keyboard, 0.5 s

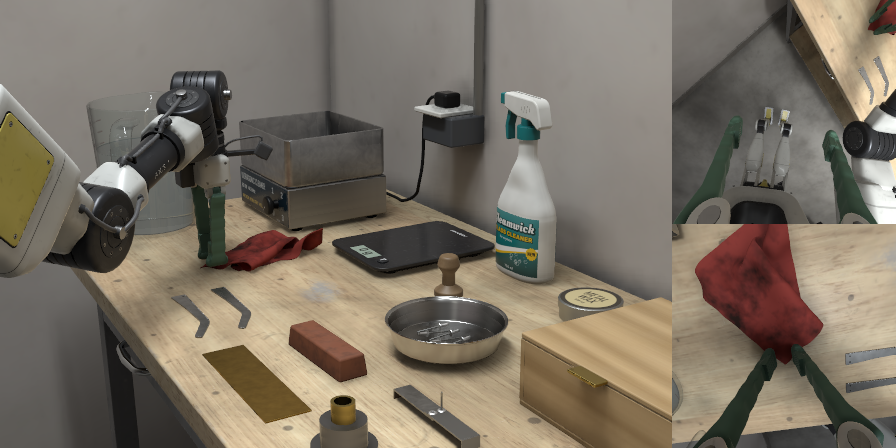R -207 470 1413, 1 100 1, 44 0 -90, 24. L -542 185 1217, 0 100 0, 95 0 -31, 124. Camera 1392, -1 29 96, 100 3 0

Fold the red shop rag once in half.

R> d1 f11
